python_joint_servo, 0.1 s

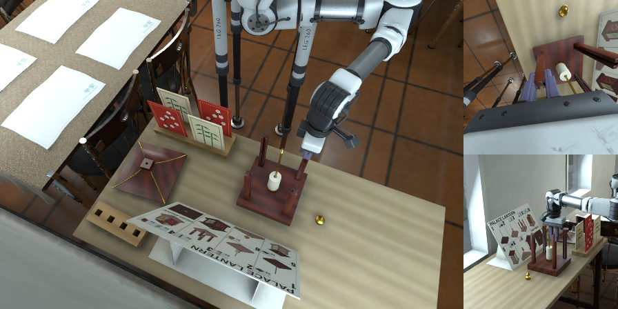R joints -97 96 87 127 84 89 -110, 560 205 212, 0 0 -100, 98 -20 0, 18. Torso joints 680. Base. Camera 995 98 929, -47 -12 -88, -21 98 -3
arm.servo_j([-1.687, 1.673, 1.520, 2.225, 1.460, 1.550, -1.914])
arm.gripper.move(0.018)
torso.move(0.680)
base.move(0.000, 0.000, 0.000)

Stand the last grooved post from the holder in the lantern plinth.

arm.servo_j([-1.687, 1.668, 1.534, 2.227, 1.474, 1.542, -1.919])
arm.gripper.move(0.000)
